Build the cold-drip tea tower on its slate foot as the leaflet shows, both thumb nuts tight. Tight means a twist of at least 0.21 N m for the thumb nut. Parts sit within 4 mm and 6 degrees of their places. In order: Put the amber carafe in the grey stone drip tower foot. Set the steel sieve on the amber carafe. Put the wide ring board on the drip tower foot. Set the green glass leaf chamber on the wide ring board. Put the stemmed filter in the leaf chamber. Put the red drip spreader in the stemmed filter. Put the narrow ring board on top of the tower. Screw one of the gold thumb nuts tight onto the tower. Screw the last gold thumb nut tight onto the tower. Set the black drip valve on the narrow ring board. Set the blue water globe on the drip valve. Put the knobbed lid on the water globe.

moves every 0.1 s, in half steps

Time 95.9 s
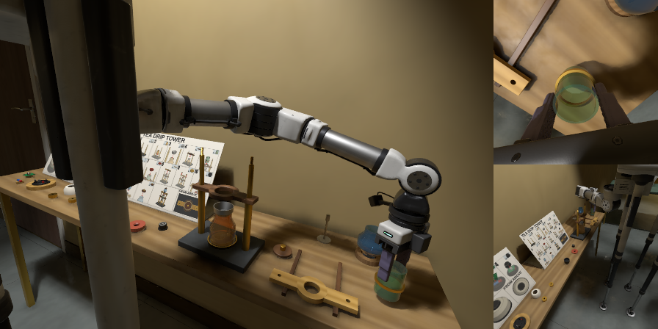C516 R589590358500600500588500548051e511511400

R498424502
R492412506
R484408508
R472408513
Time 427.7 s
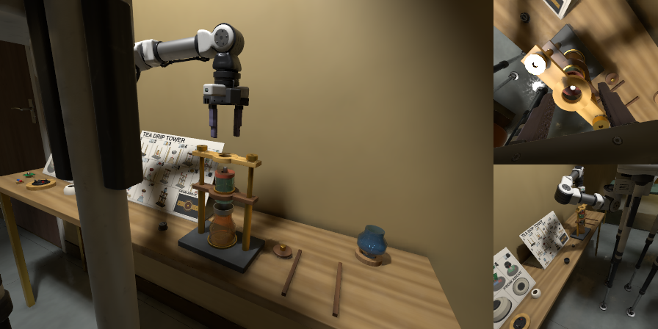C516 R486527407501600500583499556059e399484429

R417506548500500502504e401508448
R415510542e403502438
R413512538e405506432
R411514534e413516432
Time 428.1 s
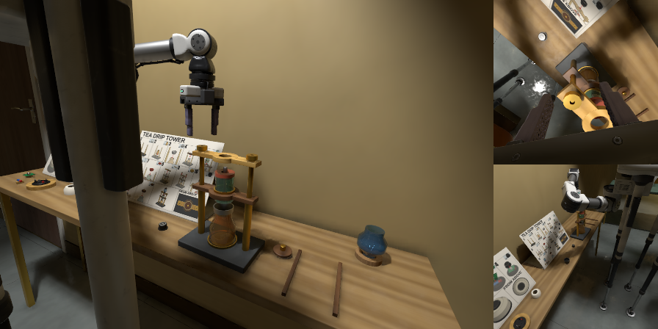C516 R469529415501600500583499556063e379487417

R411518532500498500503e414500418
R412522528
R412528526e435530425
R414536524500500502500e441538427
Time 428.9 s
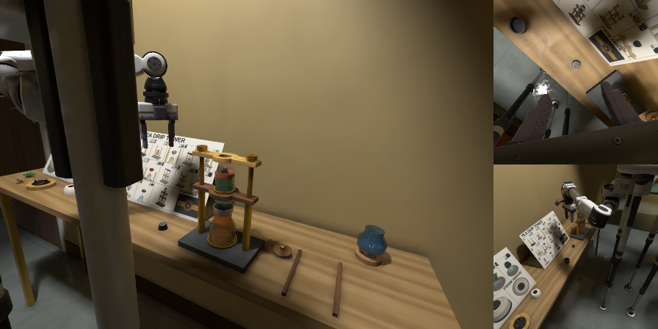C516 R433543425501600500582499557066e353496384

R424560513
R422558511
R422556511
R422558513
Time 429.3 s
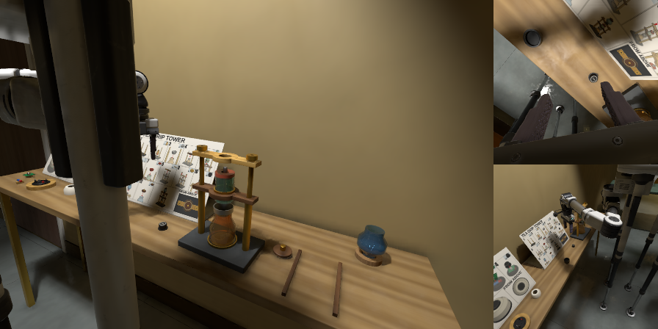C516 R417556427501600500582499557066e347506370

R424558513
R426560511
R428560511
R430564509
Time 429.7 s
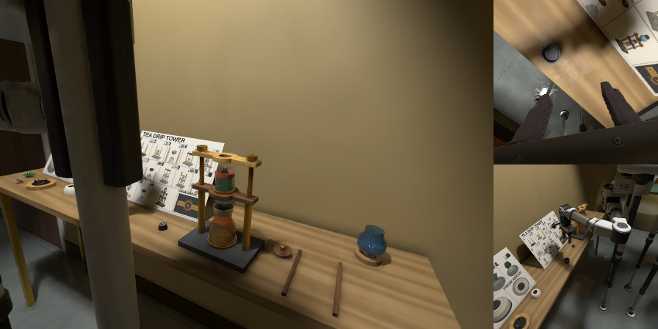C516 R402568430501600500583499557066e346513358

R436568509
R448570505
R460568503
R474562500
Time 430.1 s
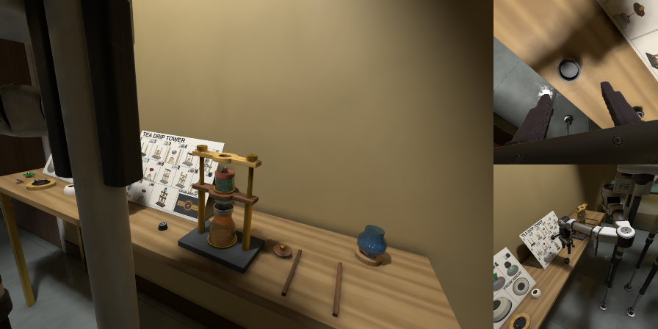C516 R391582431501600500582499557066e346519352

R484554500500502500500e504530492
R492544500
R496536500
R498526500
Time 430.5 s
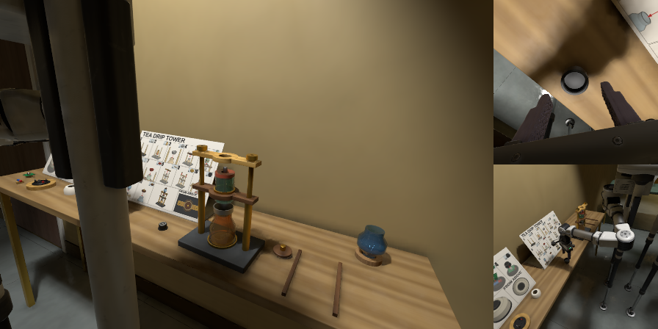C516 R389592431501600500583499556066e346524351

R500518500
hold
R500502500
hold
hold
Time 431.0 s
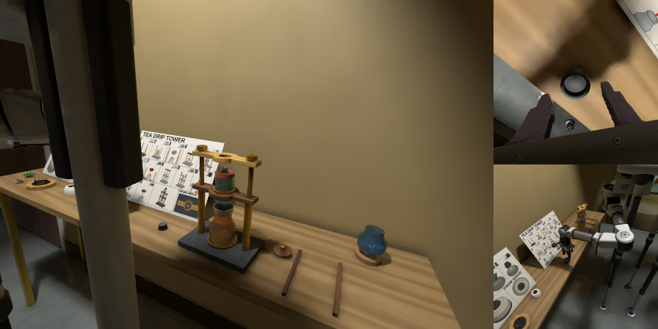C516 R388595431501600500583499556066e347525351

R500506500
R500516500500500502497
R500528500500500502507
R498536500500500500505
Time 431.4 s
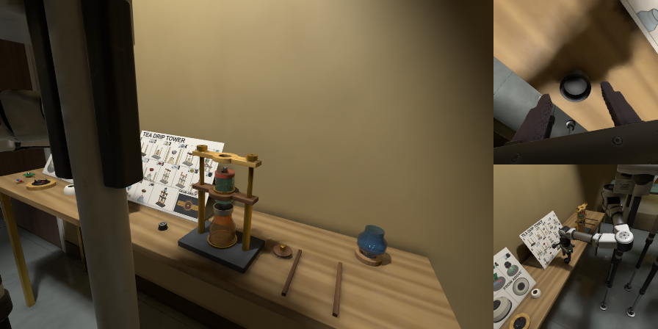C516 R388598431500600500583500556066e347526351

R498536500
R500532500e504520498
R500524500
R500516500
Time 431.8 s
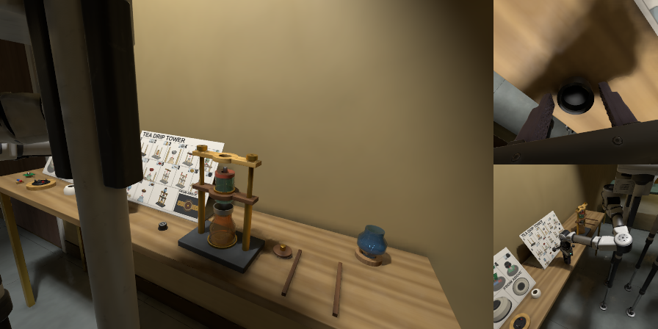C516 R388604431500600500583500556061e348530351

hold
hold
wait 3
R500500500500500500472
hold
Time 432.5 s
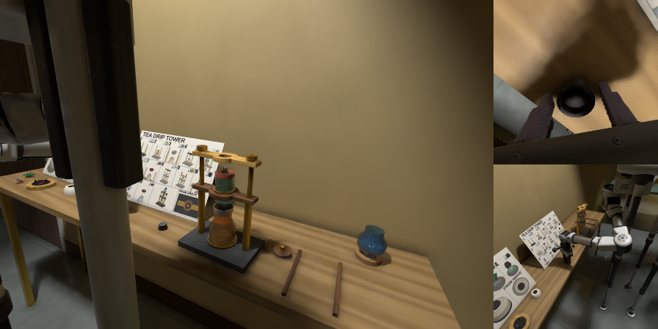C516 R388605431500600500583500556061e348530351

hold
hold
hold
hold
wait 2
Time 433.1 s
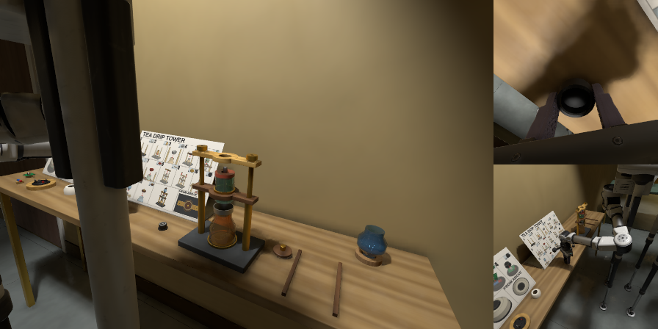C516 R388605431500600500583500556044e348530351

R500494500
R500486502
R500470502
R504456500
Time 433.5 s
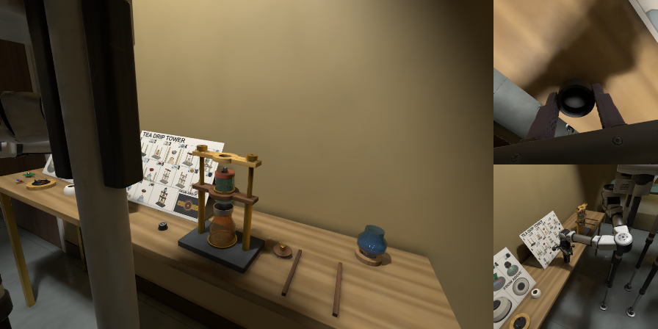C516 R388601431500600500583500556044e347529351

R512440498e494476502
R520430498
R530422497
R540418499
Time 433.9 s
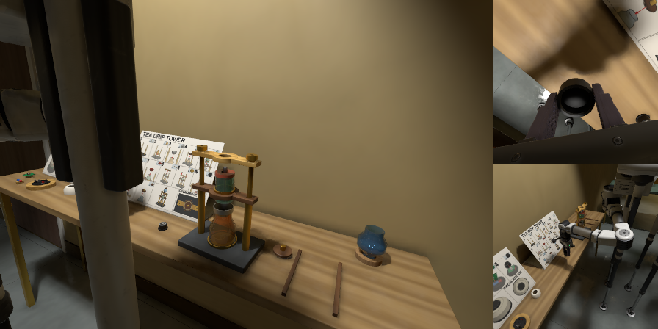C516 R393586431500600500583500556044e346522352

R548418499e499470530
R554420497
R558424495
R560426495
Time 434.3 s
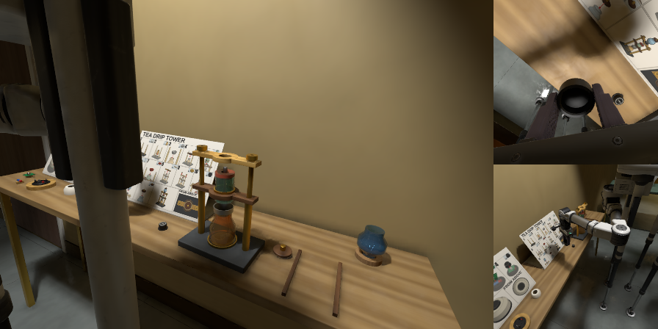C516 R404570430500600500583500556044e346515359

R562428495
R564430493
R568432491
R570434487
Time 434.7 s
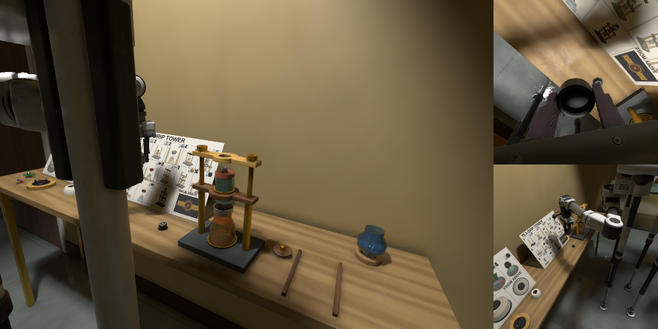C516 R418555428500600500583500556044e347507370

R570438485
R572440487
R572440487
R572442485
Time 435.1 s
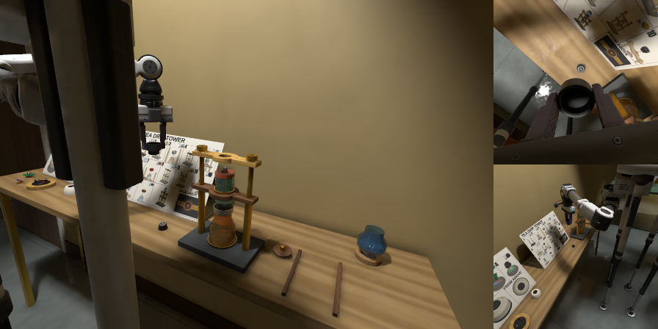C516 R433542426500600500583500556044e352498383

R574444483
R578446483
R580450481
R582456476
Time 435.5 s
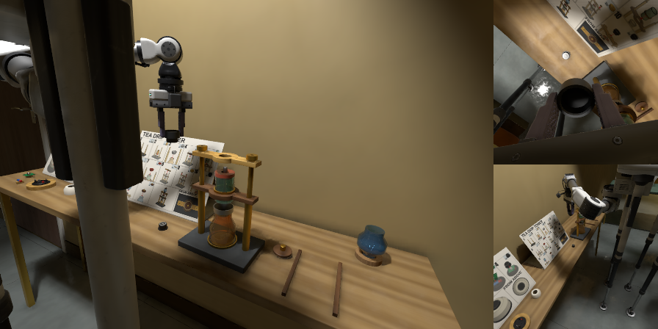C516 R449531422500600500583500556044e361487396

R584464474
R586472472
R585476468
R587480462e577470561
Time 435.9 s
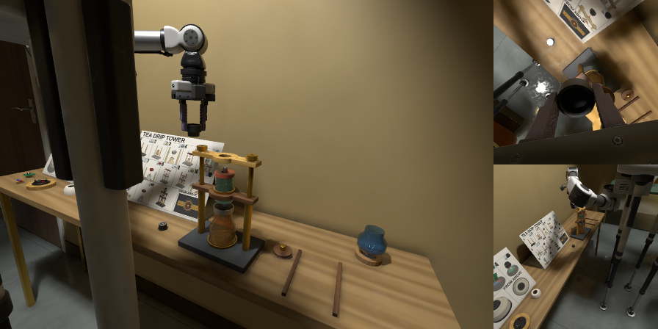C516 R466526416500600500583500556044e375477408

R583486452e581486565
R579494449e583488558
R571500447e581498555
R561506447e577504547
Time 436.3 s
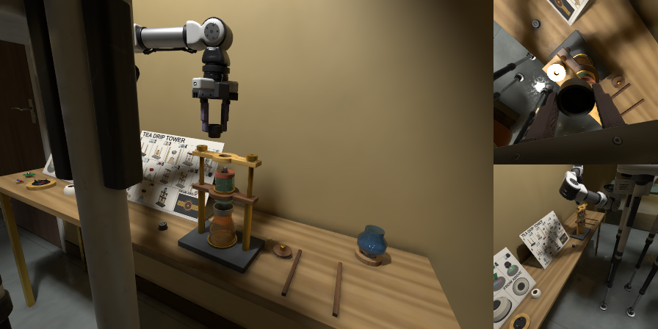C516 R482524405500600500583500556044e392474420

R547516455
R535526465e553512531
R524530478e541532533
R516532488
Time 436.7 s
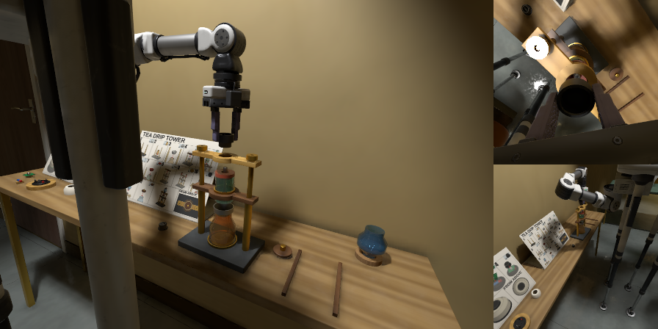C516 R489530399500600500583500556044e403477428

R506526496
R502514498
R500506500
hold
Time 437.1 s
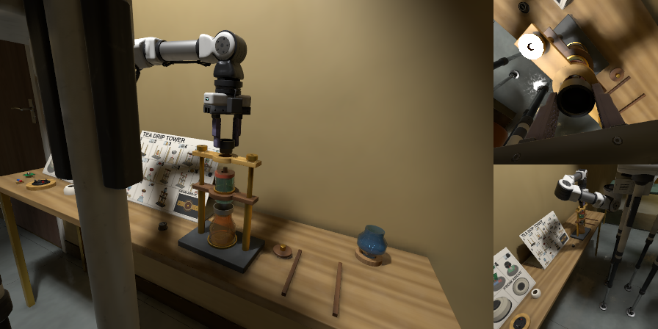C516 R490533398500600500583500556044e405479429

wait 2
R500500500
R500504500
R500508500
R498508500
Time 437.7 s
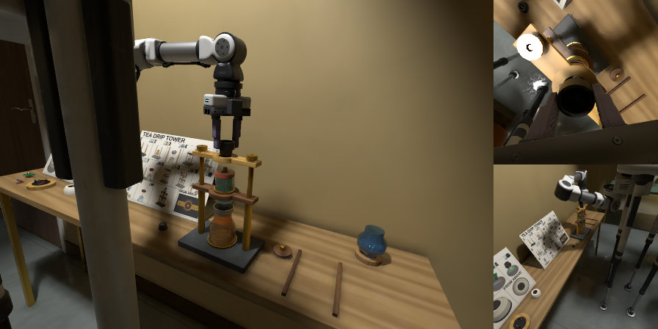C516 R490534398500600500583500556044e405479429

R498508500
R498506500
R500506500
R500504500
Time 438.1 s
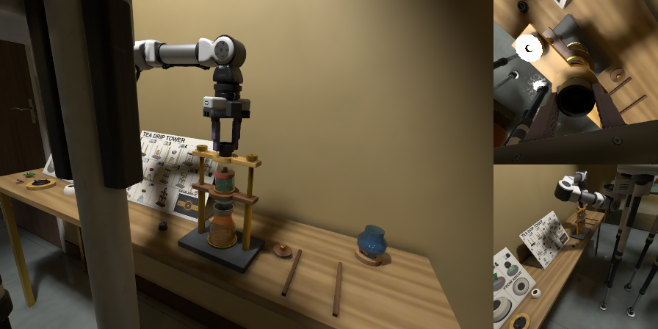C516 R489535398500600500583500556044e404480429

R500506500
R500506500
R500506500
R500506500
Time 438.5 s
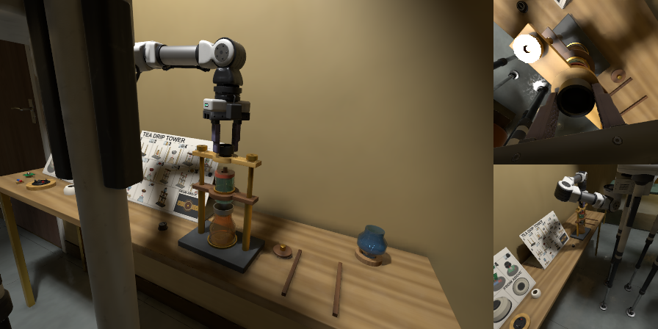C516 R489536398500600500583500556044e404480430

R500506500
R500506500
R500506500
hold
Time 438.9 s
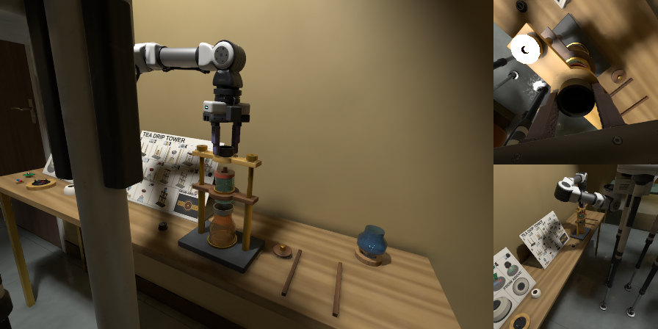C516 R489538398500600500583500556044e404481430

R500502498
R500502500
R500502500
R500502500
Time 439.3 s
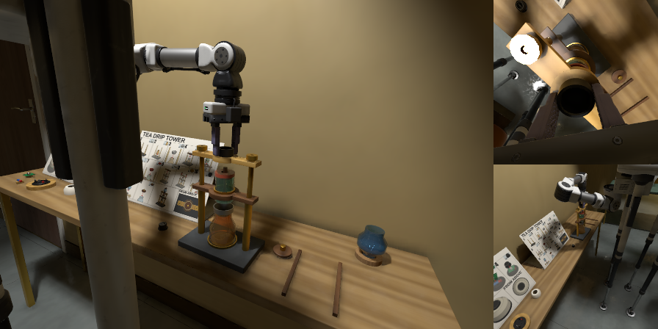C516 R489538398500600500583500556044e404481430

R500502500
R500502500
R500502500
R500504500
R500500500
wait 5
R500500500500500500518
hold
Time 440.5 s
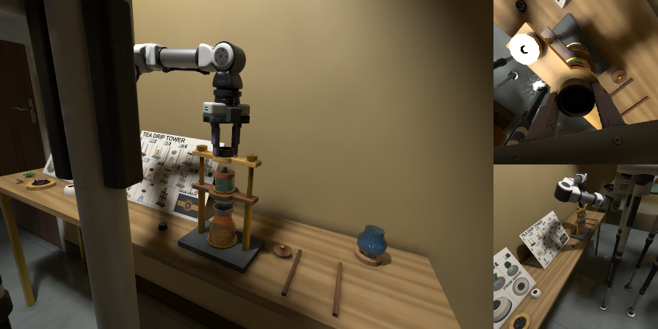C516 R489538398500600500583500556046e404481430

hold
hold
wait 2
R500492500
R502484500
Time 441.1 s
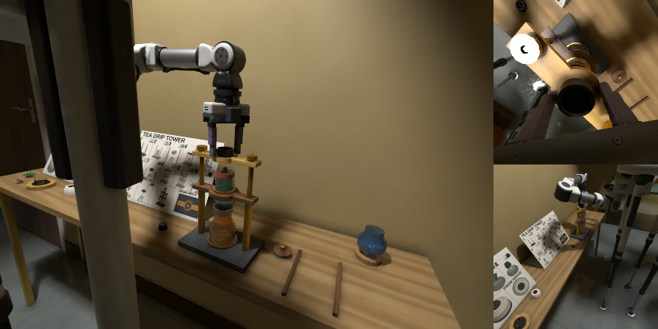C516 R489538398500600500583500556062e404481430

R506470502
R514460502500502500504
R532456503500506500500
R554460507500510500503
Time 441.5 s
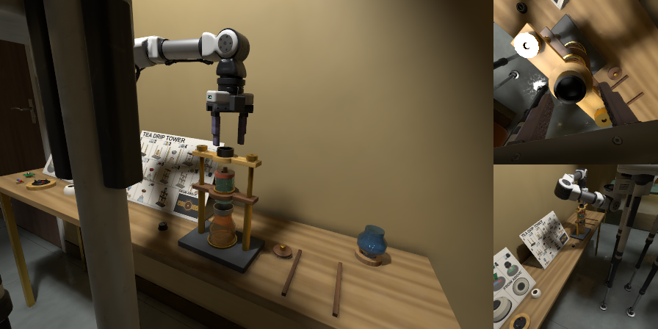C516 R492530399500600500584500554066e408478430

R576472511500516500500
R590486510500522500500
R596498510500524500500
R598506508500522500503
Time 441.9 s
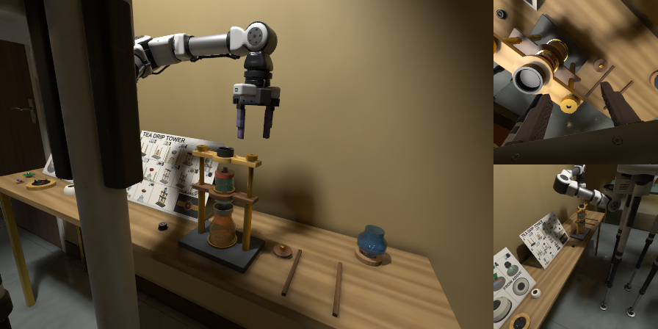C516 R510526401500600500591500542065e426475433

R598512506502518500500
R598516502502518498504
R598520498500518498500
R596524496500518498500
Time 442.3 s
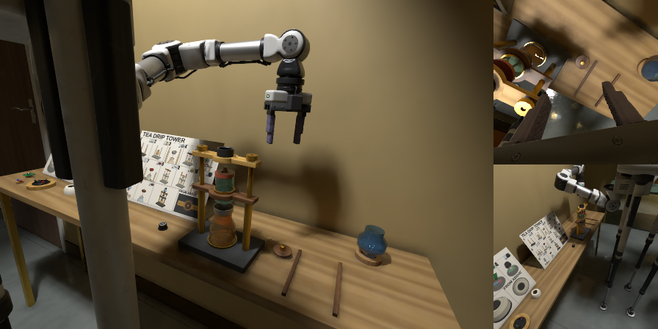C516 R530529402500600500595500530069e446477434

R594530492500516498500
R594532488500516498500
R594534488502514498500
R592534490502514498505
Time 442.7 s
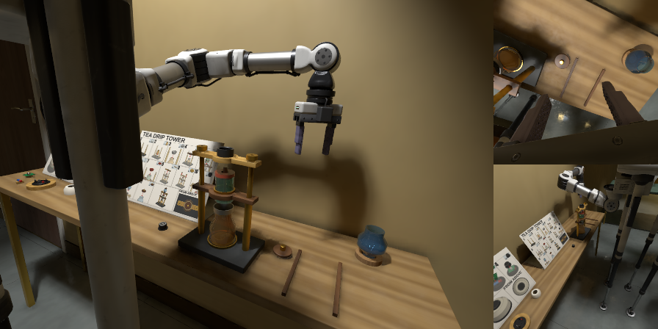C516 R549535400500600500598500519069e465481431

R590534490500514500500
R592532490500516500500
R592534490500516498500
R592536492500516498506
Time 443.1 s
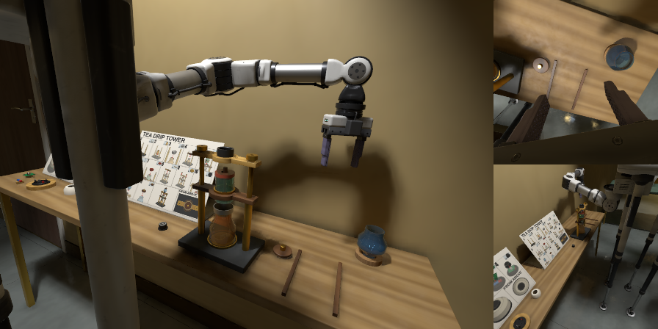C516 R568542398500600500600500508074e482487424

R592538492500516498500
R590542492502518498497
R586550490502516498500
R578560493502512498500
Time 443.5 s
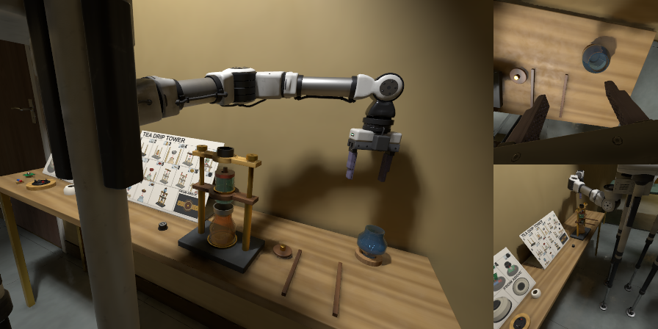C516 R587550396500600500600500496076e498494414

R562568493500512498507
R544570495500512498500
R528566495
R518560498
